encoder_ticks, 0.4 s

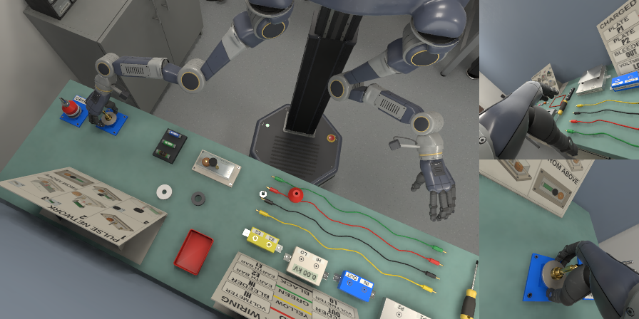R joints 63 55 43 35 -1 -63 -64, 312 -765 36, 0 -1 -100, 84 -54 0, 50, tips 15 13 125, 24 78 125, 7 76 125, -10 43 56, -22 42 51. L joints -86 24 127 129 13 -54 -33, 431 351 192, 46 19 -87, -80 -32 -50, 96, tips 15 12 123, 21 -106 124, 4 -106 125, -13 -107 122, -28 -104 102. Torso joints 630. Base. Camera 768 -119 1181, -33 -9 -94, -23 97 -2
2764,2670,2537,2450,2036,1337,1315,50,15,13,125,24,78,125,7,76,125,-10,43,56,-22,42,51,1065,2319,3487,3514,2195,1437,1667,96,15,12,123,21,-106,124,4,-106,125,-13,-107,122,-28,-104,102,630,0,0,2048

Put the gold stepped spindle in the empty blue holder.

2691,2616,2550,2557,1978,1391,1507,34,17,29,123,23,70,124,6,70,124,-10,43,56,-21,41,51,1065,2319,3486,3515,2194,1437,1668,96,15,12,123,21,-106,124,4,-106,125,-13,-107,122,-28,-104,102,630,0,0,2048
